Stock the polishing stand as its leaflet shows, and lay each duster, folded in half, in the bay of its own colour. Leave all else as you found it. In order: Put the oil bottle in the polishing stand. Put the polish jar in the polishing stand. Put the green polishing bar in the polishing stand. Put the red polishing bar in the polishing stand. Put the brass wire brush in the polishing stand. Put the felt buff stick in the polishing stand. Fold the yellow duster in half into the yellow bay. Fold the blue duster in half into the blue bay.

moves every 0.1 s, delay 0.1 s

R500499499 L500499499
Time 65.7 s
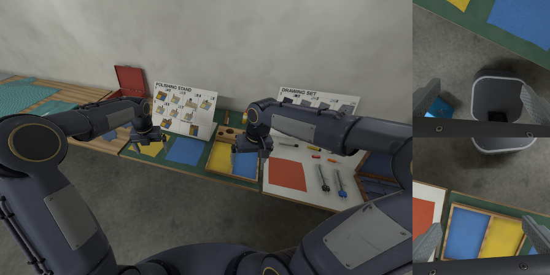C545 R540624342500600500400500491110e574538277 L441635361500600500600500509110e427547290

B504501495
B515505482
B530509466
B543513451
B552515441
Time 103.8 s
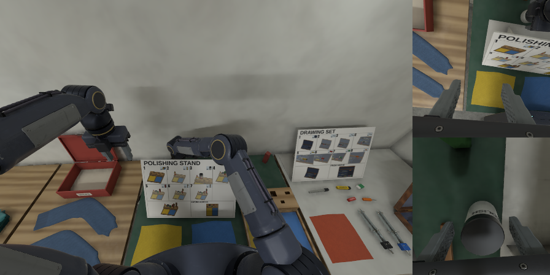C545 R465693372500600500509500400075e518593331 L426611333500600500600500509056e423537256

R500496500
R500497499
hold
R501499499500500500496
R501499499
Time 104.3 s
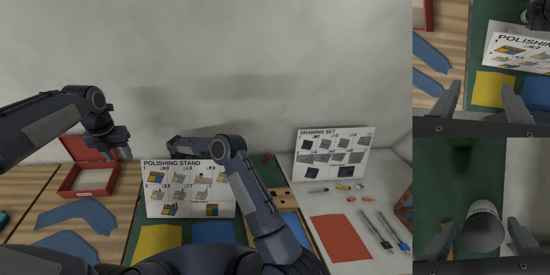C545 R465693372500600500510500401067e518593331 L426611333500600500600500509056e423537256

R501499499500500500496
hold
R501499499500500500496
hold
R501499499500500501496
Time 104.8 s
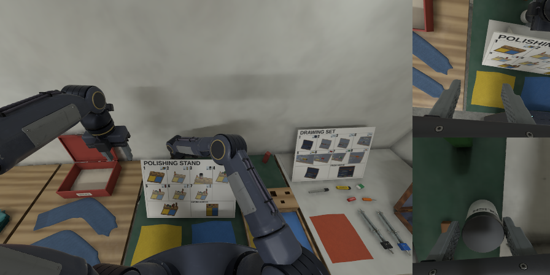C545 R465693372500600500510500401059e517593330 L426611333500600500600500509056e423537256

hold
R501499499500500500496
hold
R501500500501500500496
hold
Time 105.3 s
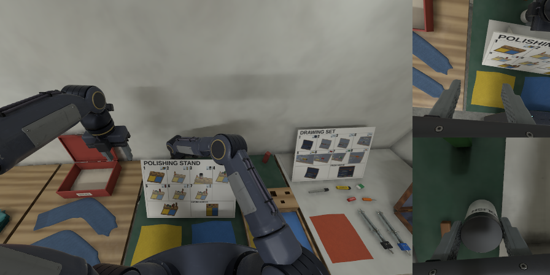C545 R465693372500600500510500401050e518593331 L426611333500600500600500509056e423537256

R501499500500501500496
hold
R501499499500500500500
R501498499
R501488501
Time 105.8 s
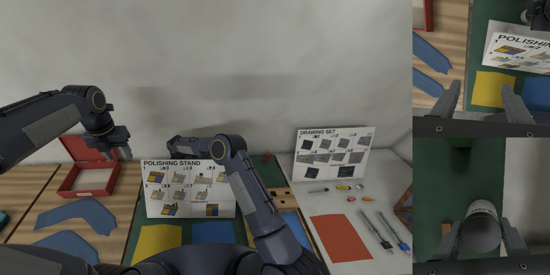C545 R465693372500600500510500400050e518593331 L426611333500600500600500509056e423537256

R502476504e507491500
R504469507
R507470509
R507471511
R508472511
